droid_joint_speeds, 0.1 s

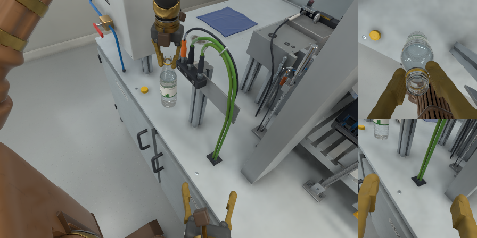R joints 90 16 46 129 -22 67 -63, 379 57 129, 63 69 -34, 74 -67 1, 100. L joints 133 11 -26 83 16 -50 9, 498 449 210, 0 0 -100, 71 -71 0, 25. Torso joints 355. Camera 225 -29 630, 34 50 -80, 84 -53 3

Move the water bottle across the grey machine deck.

[0.00, 0.00, 0.00, 0.00, 0.00, 0.00, 0.00, 0.00, -0.01, 0.00, 0.00, -0.01, 0.00, 0.00, 0.00, 0.99, 0.000]
